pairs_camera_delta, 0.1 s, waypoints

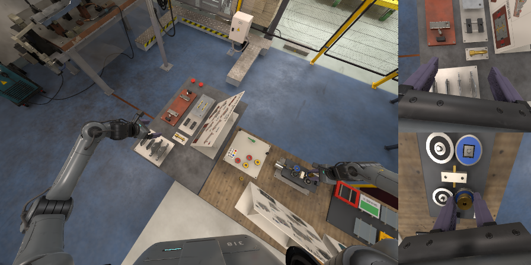R 679 257 795, 0 36 93, 29 -89 35, 34. L -256 -23 740, 38 -7 92, 69 68 -23, 94. Camera 931, 0 -36 -93

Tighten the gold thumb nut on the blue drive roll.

R: position x=+1 y=+0 z=-1 rotation rx=+0.2 ry=+0.4 rz=+0.8 grip=-34 | L: position x=+1 y=+0 z=-1
